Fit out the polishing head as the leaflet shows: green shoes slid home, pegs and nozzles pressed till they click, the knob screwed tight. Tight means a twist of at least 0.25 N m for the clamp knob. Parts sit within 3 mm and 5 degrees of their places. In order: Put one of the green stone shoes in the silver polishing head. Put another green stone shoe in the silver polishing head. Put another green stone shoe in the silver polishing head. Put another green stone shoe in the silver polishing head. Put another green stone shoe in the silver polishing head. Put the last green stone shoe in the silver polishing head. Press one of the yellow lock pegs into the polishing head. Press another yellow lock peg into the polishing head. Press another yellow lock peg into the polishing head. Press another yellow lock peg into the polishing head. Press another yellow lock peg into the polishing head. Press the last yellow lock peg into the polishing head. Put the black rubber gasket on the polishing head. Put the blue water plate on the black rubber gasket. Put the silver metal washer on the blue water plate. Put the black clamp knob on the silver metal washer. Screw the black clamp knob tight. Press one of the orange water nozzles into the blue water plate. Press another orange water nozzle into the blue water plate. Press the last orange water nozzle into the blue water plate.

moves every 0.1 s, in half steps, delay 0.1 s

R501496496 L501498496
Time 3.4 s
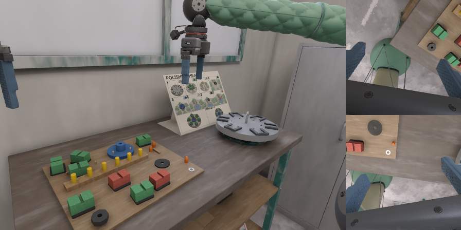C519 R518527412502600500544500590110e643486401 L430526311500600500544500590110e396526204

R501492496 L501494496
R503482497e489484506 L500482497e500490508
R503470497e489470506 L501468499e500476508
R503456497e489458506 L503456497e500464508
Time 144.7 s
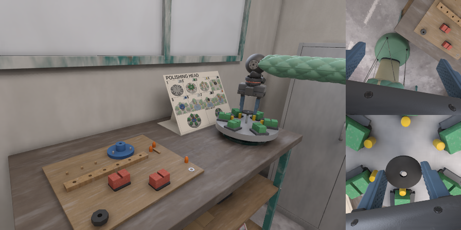C519 R589572467499600498582499443052e686515385 L431470311501600500544500590110e407455193

R503532497e492504512
R501538499e492506512
R500538497e492504512
R501532496e492500512
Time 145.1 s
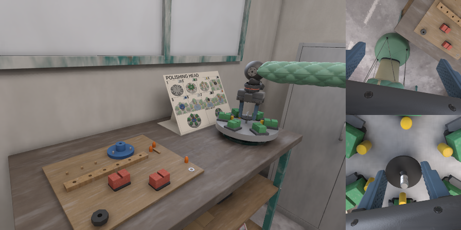C519 R590580467499600498582499443052e686515385 L431470311501600500544500590110e407455194

R503520497e492500512
R503510497e489504509
R500502497
R500498497
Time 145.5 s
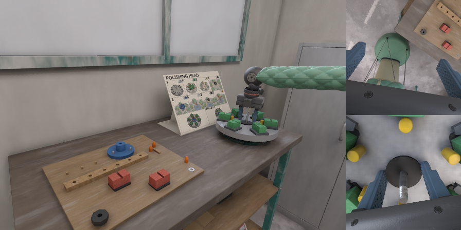C519 R590584467499600498582500442052e686516385 L431470311500600500544500590110e407455193

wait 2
R501498499500500500515
R501496499500500500512
hold
R501494499
R500480497
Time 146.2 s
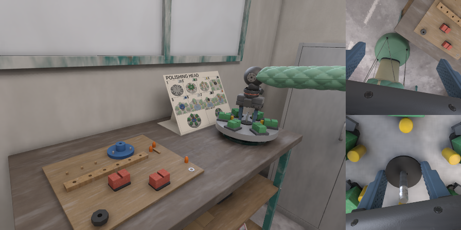C519 R590584467499600498582499443062e686516385 L431470311501600499544500590110e407455194

R500460497
R500430494
R498402493e495500509
R491400492e488504516
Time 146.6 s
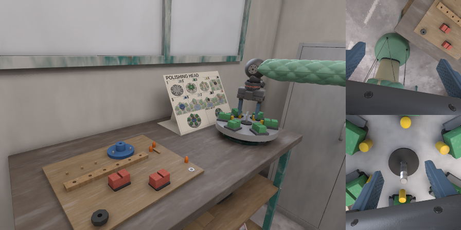C519 R589570467499600498582500443064e686515384 L431470311501600500544500590110e407455193

R478410488e479502525
R450446477
R420478463500500500484
R400500455
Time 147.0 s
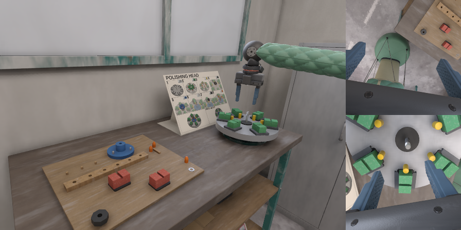C519 R579558462499600498582500442064e682515389 L431470311500600500544500590110e407455194

R388508452e441500560
R384512454e431502564
R384512454e423500567
R385514452e420498565
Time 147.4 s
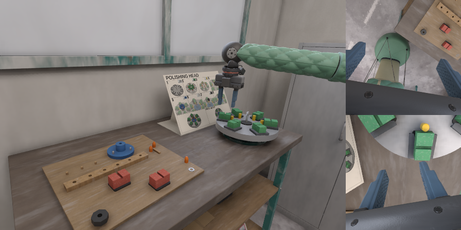C519 R553561453500600498582499442048e669515401 L430470311501600499544500590110e407455194

R387514451e415500563
R385516449
R388516449
R385516449
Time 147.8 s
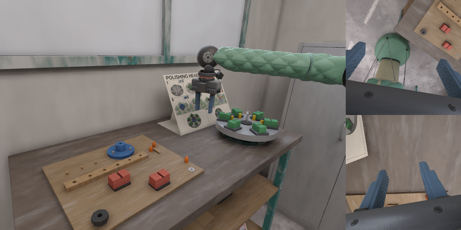C519 R528565442500600498582499442048e652514414 L430470311501600499544500590110e407455194

R383516450
R383516452
R384516454
R387514454
